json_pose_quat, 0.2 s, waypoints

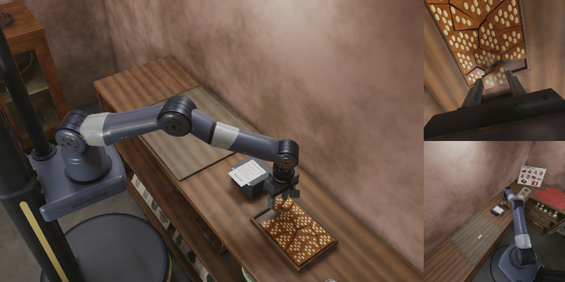R 566 -437 76, -1 0 -100, -100 -8 1, 50. Base. Camera -22 -1029 1130, 36 63 -69, 87 -49 0
{"arm": {"position": [0.566, -0.437, 0.076], "rotation": [0.002, 0.735, -0.678, -0.002], "gripper": 0.050}, "base": [0.000, 0.000, 0.000]}

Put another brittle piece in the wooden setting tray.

{"arm": {"position": [0.565, -0.438, 0.055], "rotation": [0.002, 0.735, -0.678, -0.001], "gripper": 0.045}, "base": [0.000, 0.001, 0.000]}
